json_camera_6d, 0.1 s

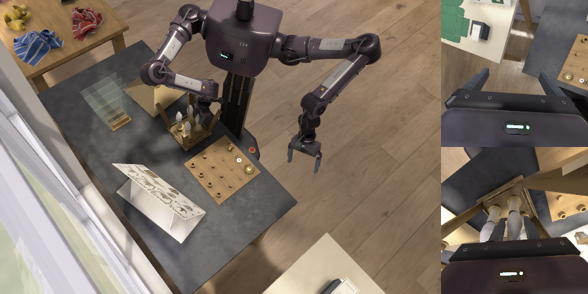R -113 -149 1877, -25 51 82, 31 85 -43, 40. L 341 73 1499, 1 83 56, -78 -34 52, 110. Base. Camera 1725, 7 -47 -88
{"right": {"position": [-0.113, -0.149, 1.877], "rotation": [0.918, -0.151, 0.368, 0.312, 0.846, -0.433], "gripper": 0.040}, "left": {"position": [0.341, 0.073, 1.499], "rotation": [-0.626, 0.441, -0.643, -0.780, -0.344, 0.523], "gripper": 0.110}, "base": [0.000, 0.000, 0.000]}

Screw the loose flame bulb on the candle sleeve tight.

{"right": {"position": [-0.113, -0.150, 1.877], "rotation": [0.729, -0.451, 0.515, 0.651, 0.688, -0.321], "gripper": 0.040}, "left": {"position": [0.341, 0.073, 1.499], "rotation": [-0.626, 0.441, -0.643, -0.780, -0.344, 0.524], "gripper": 0.110}, "base": [0.000, 0.000, 0.000]}
